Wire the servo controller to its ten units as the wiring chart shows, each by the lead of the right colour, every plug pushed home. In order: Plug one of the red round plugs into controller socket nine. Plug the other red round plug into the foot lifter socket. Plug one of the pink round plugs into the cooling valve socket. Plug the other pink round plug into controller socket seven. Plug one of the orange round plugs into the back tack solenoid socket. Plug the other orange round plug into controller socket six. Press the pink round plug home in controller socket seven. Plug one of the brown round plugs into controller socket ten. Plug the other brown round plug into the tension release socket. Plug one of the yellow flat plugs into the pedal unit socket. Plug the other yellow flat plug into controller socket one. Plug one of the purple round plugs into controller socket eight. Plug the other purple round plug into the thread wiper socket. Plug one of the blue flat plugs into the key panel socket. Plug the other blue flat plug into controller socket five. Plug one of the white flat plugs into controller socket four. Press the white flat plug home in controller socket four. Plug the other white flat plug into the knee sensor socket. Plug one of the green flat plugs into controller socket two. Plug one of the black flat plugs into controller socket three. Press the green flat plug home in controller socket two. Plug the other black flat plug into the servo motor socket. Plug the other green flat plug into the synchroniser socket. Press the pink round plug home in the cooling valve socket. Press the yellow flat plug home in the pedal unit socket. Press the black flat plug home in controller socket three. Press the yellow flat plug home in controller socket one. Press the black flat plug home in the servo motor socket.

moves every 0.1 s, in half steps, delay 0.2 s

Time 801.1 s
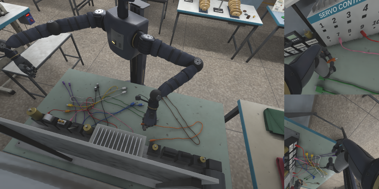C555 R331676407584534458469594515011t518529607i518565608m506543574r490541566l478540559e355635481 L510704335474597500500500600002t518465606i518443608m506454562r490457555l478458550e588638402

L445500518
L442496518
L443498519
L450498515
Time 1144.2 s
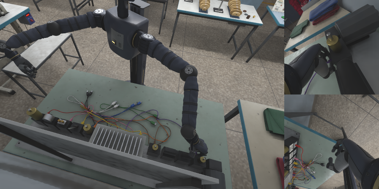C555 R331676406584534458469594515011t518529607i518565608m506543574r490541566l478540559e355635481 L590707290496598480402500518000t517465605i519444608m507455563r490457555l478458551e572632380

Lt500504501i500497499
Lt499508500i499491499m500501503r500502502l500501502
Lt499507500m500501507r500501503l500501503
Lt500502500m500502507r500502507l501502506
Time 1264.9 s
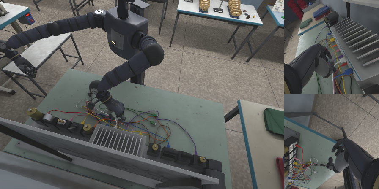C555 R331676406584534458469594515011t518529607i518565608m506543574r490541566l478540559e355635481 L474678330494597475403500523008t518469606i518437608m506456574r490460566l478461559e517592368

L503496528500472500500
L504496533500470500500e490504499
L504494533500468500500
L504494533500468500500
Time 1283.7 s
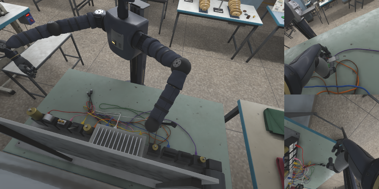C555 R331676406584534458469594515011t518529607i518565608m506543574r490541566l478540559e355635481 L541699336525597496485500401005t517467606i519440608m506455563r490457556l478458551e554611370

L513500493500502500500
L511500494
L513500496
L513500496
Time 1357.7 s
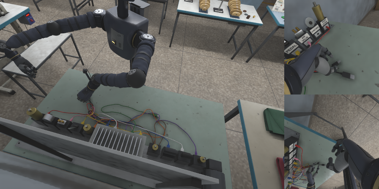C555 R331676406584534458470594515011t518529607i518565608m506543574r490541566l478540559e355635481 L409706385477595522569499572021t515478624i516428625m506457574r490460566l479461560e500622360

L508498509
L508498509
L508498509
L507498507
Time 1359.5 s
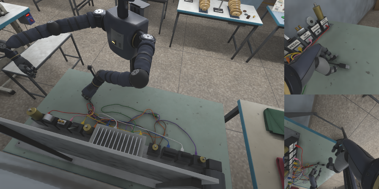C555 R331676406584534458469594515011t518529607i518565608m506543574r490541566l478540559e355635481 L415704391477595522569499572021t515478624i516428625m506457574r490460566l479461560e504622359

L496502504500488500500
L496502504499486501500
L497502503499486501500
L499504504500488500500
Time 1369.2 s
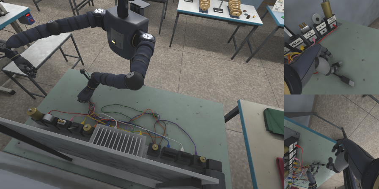C555 R331676406584534458470594515011t518529607i518565608m506543574r490541566l478540559e355634481 L408707383473595517554500584021t515478624i515428625m506457574r490460566l479461560e498627360

hold
L501498501501500499500
L503498503504502499500
L504500504506502497500
L503500506507502496500e500488500
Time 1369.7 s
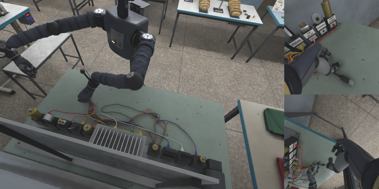C555 R331676406584534458470594515011t518529607i518565608m506543574r490541566l478540559e355634481 L408707384473595518554499584021t515478624i515428625m506457574r490460566l479461560e498627360

L501500507507504496500e494486503
L501500507507504496500
L504500507509504494500
L506498506509504494500
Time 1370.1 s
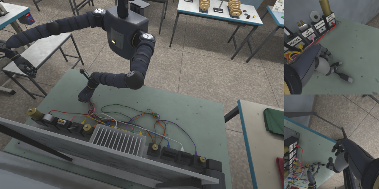C555 R331676406584534458469594515011t518529607i518565608m506543574r490541566l478540559e355635481 L408707385476594523556494583021t515478624i515428625m506457574r490460566l479461560e498625360

L506500506507502496500
L503500506506502494500
L501500507506504494500
hold
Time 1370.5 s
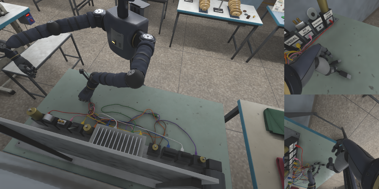C555 R331676406584534458469594515011t518529607i518565608m506543574r490541566l478540559e355634481 L410707387480594529557487581021t515478624i515428625m506457574r490460566l479461560e498623360

L503500503504502499500
hold
hold
L500500500
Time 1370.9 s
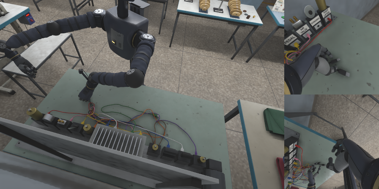C555 R331676406584534458470594515011t518529607i518565608m506543574r490541566l478540559e355634481 L410707388483593533559483579021t515478624i515428625m506457574r490460566l479461560e498623360

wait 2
L500502500
L497504500499502499500
L496504499499504499500
L497504497500506500500
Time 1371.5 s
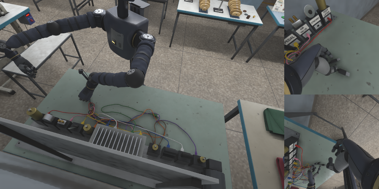C555 R331676406584534458469594515011t518529607i518565608m506543574r490541566l478540559e355634481 L410707387483593533559483579021t515478624i515428625m506457574r490460566l479461560e498623360

L497504497500504500500
L497504497500504500500
L499504499
L500506500500502500500
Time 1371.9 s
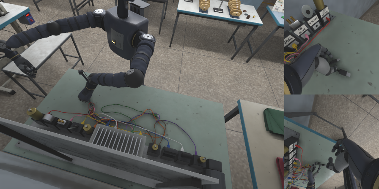C555 R331676406584534458469594515011t518529607i518565608m506543574r490541566l478540559e355634481 L409708387485593533561483577021t515478624i515428625m506457574r490460566l479461560e497623360

L500506500
L500504500
L500502500
hold
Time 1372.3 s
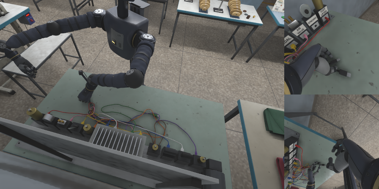C555 R331676406584534458470594515011t518529607i518565608m506543574r490541566l478540559e355634481 L409709387485593533562483576021t515478624i515428625m506457574r490460566l479461560e497624360

hold
Lt500496500i500504500
hold
Lt500496500i500504500
Lt500497500i500504500
Lt500497500i500504500
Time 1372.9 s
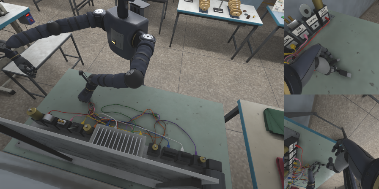C555 R331676406584534458470594515011t518529607i518565608m506543574r490541566l478540559e355634481 L409710387485593533562483576016t515475624i515431625m506457574r490460566l479461560e497624360

Lt500497500i500504500
Lt500497500i500504500
Lt500497500i500504500
Lt500497500i500504500
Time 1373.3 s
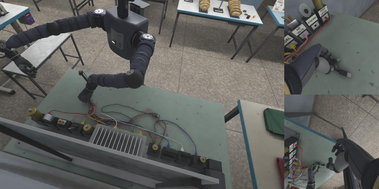C555 R331676406584534458470594515011t518529607i518565608m506543574r490541566l478540559e355634481 L409710387485593533562483576010t515471624i515435625m506457574r490460566l479461560e497624360

Lt500497500i501505500
Lt500496500i501505500
Lt500496500i501505500
Lt500499499i500502499
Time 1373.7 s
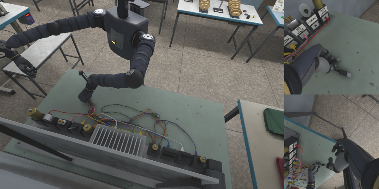C555 R331676406584534458469594515011t518529607i518565608m506543574r490541566l478540559e355634481 L409710387485593533562483576004t515468624i516441626m506457574r490460566l479461560e497624360

Lt501489496i502512495m500500498r500500498l500500498
Lt502479492i503521491m500500497r500500497l500500497
Lt502474490i504524489m500500497r500500497l501500497
Lt503475490m500500497r500500497l501499497
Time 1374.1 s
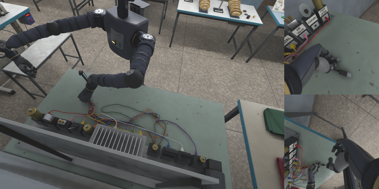C555 R331676406584534458470594515011t518529607i518565608m506543574r490541566l478540559e355634481 L409710387485593533562483576002t515466624i516443625m506457573r490460565l479461559e497624360

Lt503475490m500500497r500500497
Lm500500497r500500497l500500498
Lm500500497r500500497l500500498
hold
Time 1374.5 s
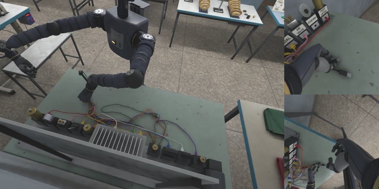C555 R331676406584534458470594515011t518529607i518565608m506543574r490541566l478540559e355634481 L409710387485593533562483576000t515465624i517444625m506456569r490460561l479460555e497624360

Lm500500497r500499497l500499498
hold
Lm500500497
Lt504475490m500499498r500499499l500499499
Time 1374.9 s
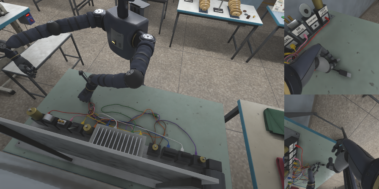C555 R331676406584534458470594515011t518529607i518565608m506543574r490541566l478540559e355634481 L409710387485593533562483576000t515465624i517444625m506456566r490459558l479460552e497624360

hold
hold
Lt504476490i504524488r500499499
L500494503499502501500
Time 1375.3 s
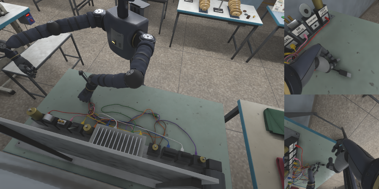C555 R331676406584534458470594515011t518529607i518565608m506543574r490541566l478540559e355634481 L409710387485593533562483576001t515465624i517443625m506455563r490458557l478459551e497624360

L500490503494504503500
L501488501494504503500
L501488501496504504500
L500486500496506504500
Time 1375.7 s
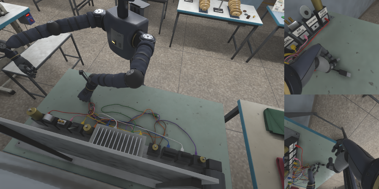C555 R331676406584534458470594515011t518529607i518565608m506543574r490541566l478540559e355634481 L409708387485594531564485575001t515465624i516443625m506455563r490458556l478459551e498623360

L501488501496506504500
L503488503496506504500
L506490503496508507500e510494499
L507490501496510507500e513494499
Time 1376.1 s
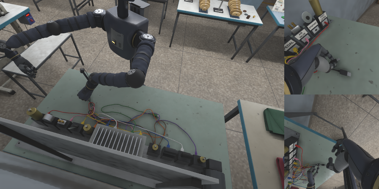C555 R331676406584534458470594515011t518529607i518565608m506543574r490541566l478540559e355634481 L409706387483594529567490573001t515465624i516443625m506455563r490458556l478459551e500623360

L508492503496510507500
L510494504496510507500
L508492506496510507500
L508494506496512507500
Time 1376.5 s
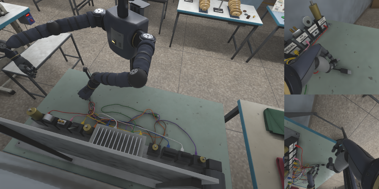C555 R331676406584534458470594515011t518529607i518565608m506543574r490541566l478540559e355634481 L410704388480594527573496569001t516465624i516443625m506455563r490458556l478459551e503622359

L508496506496512507500
L511496506497512506500
L511496506497512506500
L511496503496510507500
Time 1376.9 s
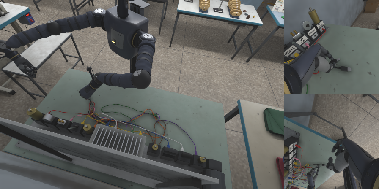C555 R331676406584534458470594515011t518529607i518565608m506543574r490541566l478540559e355634481 L412703389478594526578502562001t516465624i516444625m506455563r490458556l478459551e508623359

L511498506497510508500
L510498507497512508500
L511496506497512506500
L511496506497512506500
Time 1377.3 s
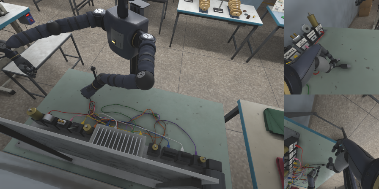C555 R331676406584534458470594515011t518529607i518565608m506543574r490541566l478540559e355634481 L414702390475593525583507556001t516465624i516444625m506455563r490458556l478459551e513625358

L511496506496512507500
L511498506496512507500
L511498503499512507500
L513498504499512507500
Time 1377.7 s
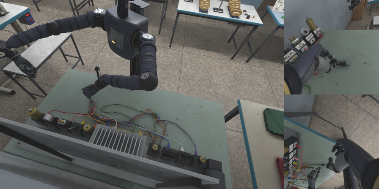C555 R331676406584534458470594515011t518529607i518565608m506543574r490541566l478540559e355634481 L416701391473593525587513547001t516465624i516444625m506455563r490458556l478459551e517626358

L511498506497510506500
L511496506497510506500
L511498503497510506500
L511498503497512506500
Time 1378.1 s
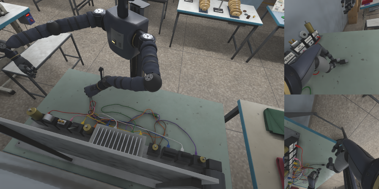C555 R331676406584534458470594515011t518529607i518565608m506543574r490541566l478540559e355634481 L419701392471592525590518540001t516465624i516444625m506455563r490458556l478459551e522627358

L511498506497512506500
L511498503497510506500
L513500504499510504500
L513498504499510504500
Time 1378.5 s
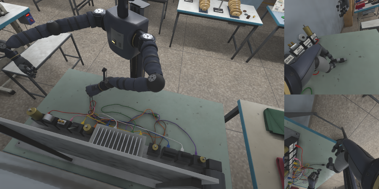C555 R331676406584534458470594515011t518529607i518565608m506543574r490541566l478540559e355634481 L421700393469591526592522532001t516465624i516444625m506455563r490458556l478459551e526628359

L513498504499510504500
L513498504499510504500
L511498503499510504500
L511498503499510504500
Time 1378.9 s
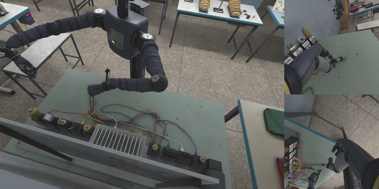C555 R331676406584534458470594515011t518529607i518565608m506543574r490541566l478540559e355634481 L424700394468591527593526525001t516465624i516444625m506455563r490458556l478459551e529629359

L510498504499508504500
L510498504499508504500
L513498504499510504500
L513498504500510503500
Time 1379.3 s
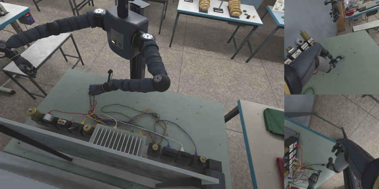C555 R331676406584534458470594515011t518529607i518565608m506543574r490541566l478540559e355634481 L426700395467590528594529518001t516465624i516444625m506455563r490458556l478459551e532629360

L511498503500508503500
L510498501500508503500
L511500503500508503500
L511500503500508503500
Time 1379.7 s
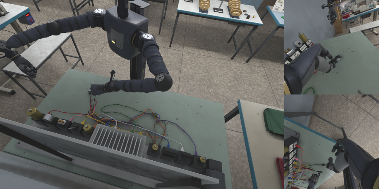C555 R331676406584534458470594515011t518529607i518565608m506543574r490541566l478540559e355634481 L428699396466589530594531512001t516465624i516444625m506455563r490458556l478459551e535628360

L511500503499508501500
L511498500499508501500
L510498501500508503500
L510500501500506503500
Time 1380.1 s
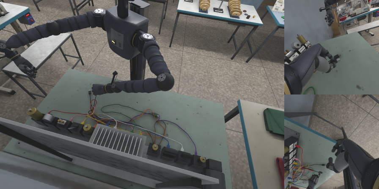C555 R331676406584534458469594515011t518529607i518565608m506543574r490541566l478540559e355634481 L431699396467589531594533506001t516465624i516444625m506455563r490458556l478459551e537627361

L511500503499506501500
L511500503499508501500
L511498503501508501500
L511500500501508501500
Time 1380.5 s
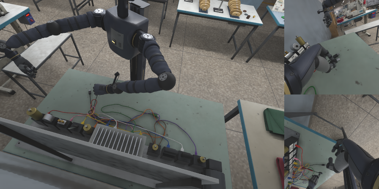C555 R331676406584534458469594515011t518529607i518565608m506543574r490541566l478540559e355634481 L433699397467589532594535501001t516465624i516444625m506455563r490458556l478459551e538626361

L511500500500506500500
L513500501500506500500
L511500503500506500500
L511502503499506501500
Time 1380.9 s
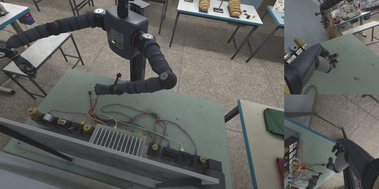C555 R331676406584534458470594515011t518529607i518565608m506543574r490541566l478540559e355634481 L436699397468588534594535496001t516465624i516444625m506455563r490458556l478459551e539625362

L511500503499508501500
L513500501501508501500
L511500500501506501500
L511500500500506500500
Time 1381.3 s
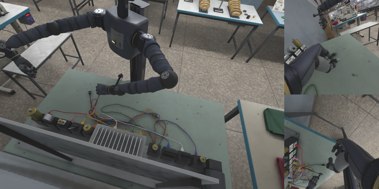C555 R331676406584534458470594515011t518529607i518565608m506543574r490541566l478540559e355634481 L438699397469588536593536491001t516465624i516444625m506455563r490458556l478459551e541624362

L511500503500506500500
L511500503500506500500
L511500503500506500500
L511500500500506500500
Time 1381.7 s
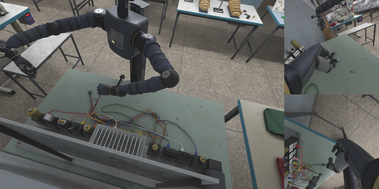C555 R331676406584534458470594515011t518529607i518565608m506543574r490541566l478540559e355634481 L441699398470588537592537487001t516465624i516444625m506455563r490458556l478459551e542623363

L511500500501506501500
L511500500501506501500e508504503
L511500503500508500500e507502501
L510498501500508500500
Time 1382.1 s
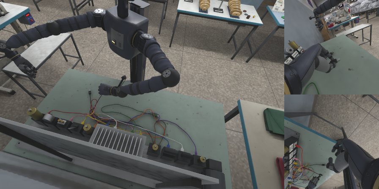C555 R331676406584534458470594515011t518529607i518565608m506543574r490541566l478540559e355634481 L443699398471588539591537483001t516465624i516444625m506455563r490458556l478459551e543623363

L510498501500506500500
L511500500500506500500
L510500501500506500500
L511500503500506500500t503475490
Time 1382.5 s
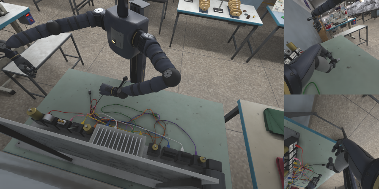C555 R331676406584534458470594515011t518529607i518565608m506543574r490541566l478540559e355634481 L445699398473588540590537479001t516465624i516444625m506455563r490458556l478459551e544622363

L513500501501506501500e513508504
L511500500500506503500e513510504
L511500500500506500500e508506503
L511498503500506500500
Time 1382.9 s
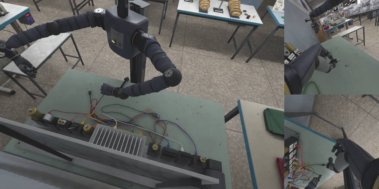C555 R331676406584534458470594515011t518529607i518565608m506543574r490541566l478540559e355634481 L448699398475587542589538475001t515465624i516444625m506455563r490458556l478459551e546623364

L511500503500506500500
L513500501500506500500
L511500500500508500500
L511500500501508501500
